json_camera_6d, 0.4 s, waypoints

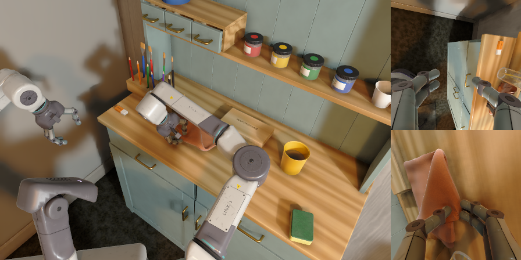R -57 21 1198, 38 38 84, -68 73 -2, 15, tips 0 -17 146, 12 16 147, -12 14 147. L -430 2 1052, 20 46 87, 58 -77 27, 61, tips 0 39 145, 12 -38 147, -12 -39 147. Camera 1727, 2 -69 -72
{"right": {"position": [-0.057, 0.021, 1.198], "rotation": [0.621, 0.567, -0.541, -0.685, 0.728, -0.022], "gripper": 0.015, "thumb": [0.000, -0.017, 0.146], "index": [0.012, 0.016, 0.147], "middle": [-0.012, 0.014, 0.147]}, "left": {"position": [-0.430, 0.002, 1.052], "rotation": [-0.792, -0.448, 0.415, 0.578, -0.769, 0.273], "gripper": 0.061, "thumb": [0.000, 0.039, 0.145], "index": [0.012, -0.038, 0.147], "middle": [-0.012, -0.039, 0.147]}}

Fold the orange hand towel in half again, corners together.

{"right": {"position": [-0.057, 0.021, 1.198], "rotation": [0.615, 0.574, -0.541, -0.692, 0.722, -0.020], "gripper": 0.000, "thumb": [0.000, -0.008, 0.146], "index": [0.012, 0.008, 0.147], "middle": [-0.012, 0.005, 0.147]}, "left": {"position": [-0.431, 0.002, 1.052], "rotation": [-0.793, -0.446, 0.414, 0.576, -0.770, 0.274], "gripper": 0.060, "thumb": [0.000, 0.039, 0.145], "index": [0.012, -0.039, 0.147], "middle": [-0.012, -0.039, 0.147]}}
